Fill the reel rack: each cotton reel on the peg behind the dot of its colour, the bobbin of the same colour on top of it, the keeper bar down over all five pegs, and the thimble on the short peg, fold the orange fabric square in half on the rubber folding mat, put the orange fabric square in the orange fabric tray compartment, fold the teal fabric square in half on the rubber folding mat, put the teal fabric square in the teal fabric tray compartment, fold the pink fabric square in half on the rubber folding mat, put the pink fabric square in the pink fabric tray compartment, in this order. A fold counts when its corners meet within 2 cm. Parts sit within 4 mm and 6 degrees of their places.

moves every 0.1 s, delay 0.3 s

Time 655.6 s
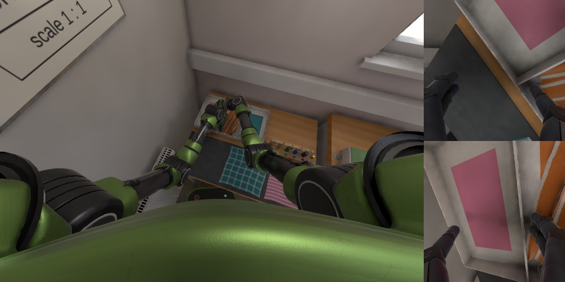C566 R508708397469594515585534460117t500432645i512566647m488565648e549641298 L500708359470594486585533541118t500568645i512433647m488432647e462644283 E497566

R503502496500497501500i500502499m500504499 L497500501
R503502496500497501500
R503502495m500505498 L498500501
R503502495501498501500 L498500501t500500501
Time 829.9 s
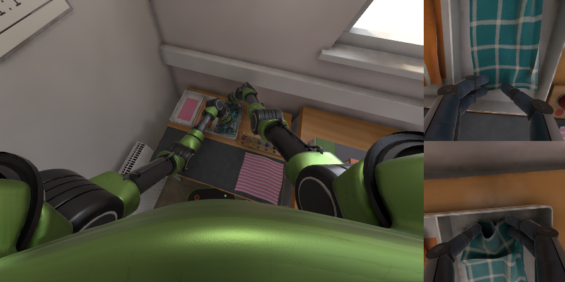C566 R537716417509598516595496470041t500470645i512526647m488530646e551620325 L519711369502600505595500470019t500519645i512482646m488482647e466638294 E497566

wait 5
R499498498
hold
R499497498
Rt500499500
R500497497
R500497497m500499500
hold
hold
hold
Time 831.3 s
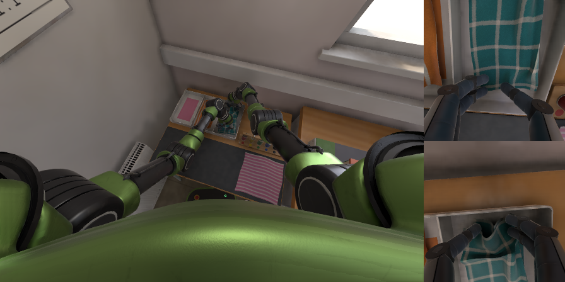C566 R537715417509598516595496470042t500469645i512526647m488529646e551621324 L519711369502600505595500470019t500519645i512482646m488482647e466638294 E497566

hold
hold
hold
R500497497
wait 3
R499498497
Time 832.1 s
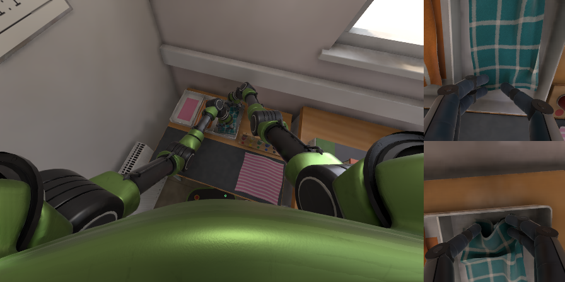C566 R537715417509598517595496470042t500469645i512526647m488529646e551622324 L519711369502600505595500470019t500519645i512482646m488482647e466638294 E497566

hold
hold
Ri500502500m500501500
Ri500503500m500502500
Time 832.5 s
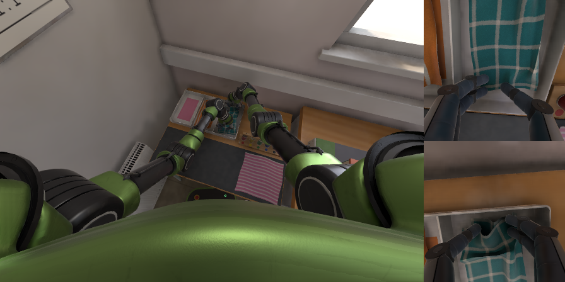C566 R537715417509598517595496470042t500469645i512526647m488529646e551623323 L519711369502600505595500470019t500519645i512482646m488482647e466638294 E497566

Ri500504500
hold
hold
hold
R499499499
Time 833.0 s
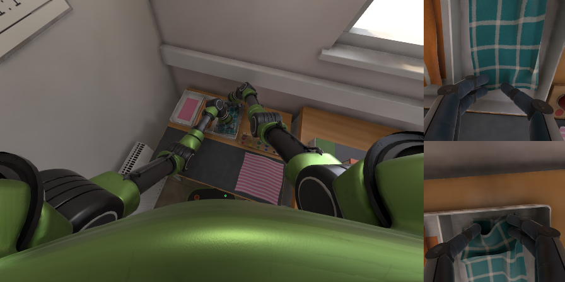C566 R537715417509598517595496470044t500469645i512529647m488530646e551623323 L519711369502600505595500470019t500519645i512482646m488482647e466638294 E497566

R499500500
hold
R499499499
hold
R500499498
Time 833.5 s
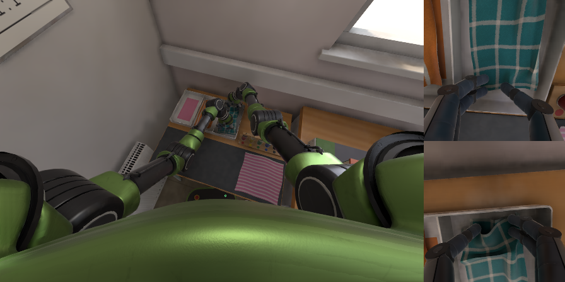C566 R537715417509598517595496470045t500469645i512530647m488530646e551620325 L519711369502600505595500470019t500519645i512482646m488482647e466638294 E497566

hold
R500499497
hold
Rt500499501m500500501
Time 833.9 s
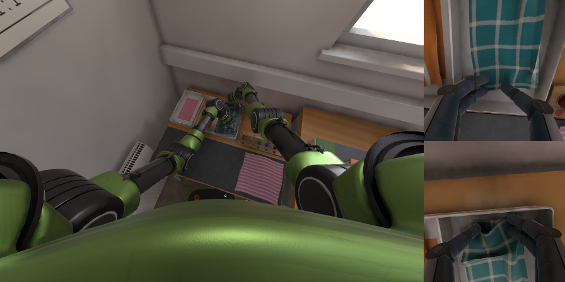C566 R537716417509598517595496470045t500469645i512530647m488530646e551618327 L519711369502600505595500470019t500519645i512482646m488482647e466638294 E497566

hold
hold
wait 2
Rt500499500m500501500
R499499497
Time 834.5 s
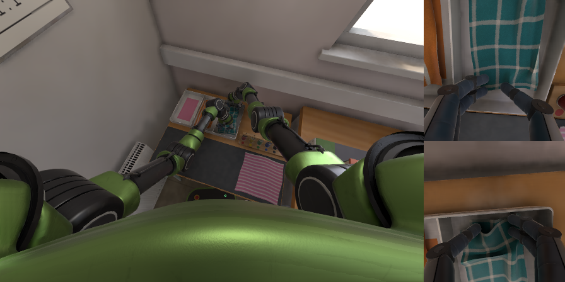C566 R537716418509598517595496470045t500469646i512530647m488530647e551619327 L519711369502600505595500470019t500519645i512482646m488482647e466638294 E497566

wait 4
Rt500498500
hold
hold
R500498497t500496500i500502500m500504500
hold
Rt500494500i500505500m500507500
R501499497t500495500i500504500m500506500
Rt500493500i500505500m500507500
R501498496t500494500m500506500
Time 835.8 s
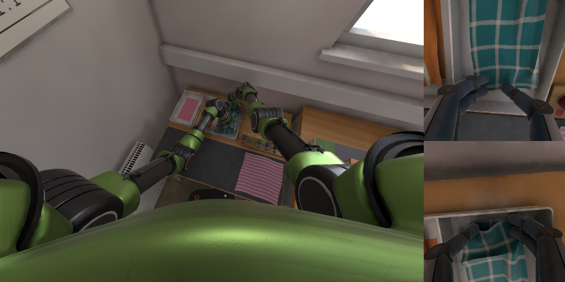C566 R537716417509598517595496470052t500464645i512533647m488534647e551619326 L519711369502600505595500470019t500519645i512482646m488482647e466638294 E497566

Rt500492500i500505500m500508500
Rt500494500m500503500
R500499497t500495500m500501500
Rt500499500i500499500
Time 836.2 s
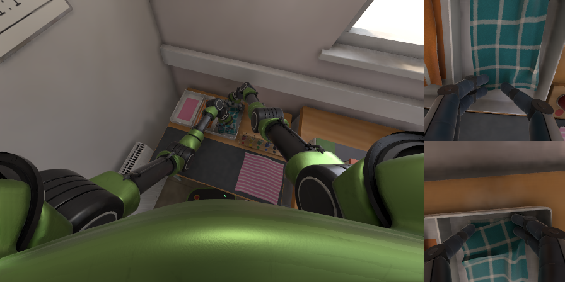C566 R538716417509598517595496470065t500458645i512538647m488541647e551620325 L519711369502600505595500470019t500519645i512482646m488482647e466638294 E497566

Rt500507500i500495500m500496500
Rt500512499i500491499m500492499
Rt500516498i500490498m500490499
Rt500511499i500492499m500491500
R500498498t500506500i500494500m500494500
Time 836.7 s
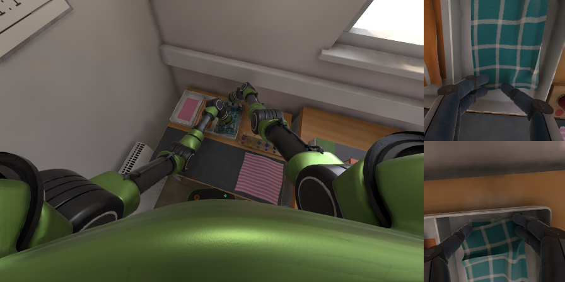C566 R538716417509598517595496470065t500457645i512537647m488541646e551620325 L519711369502600505595500470019t500519645i512482646m488482647e466638294 E497566

Rm500495500
hold
Rt500500501i500498501
Rm500499501
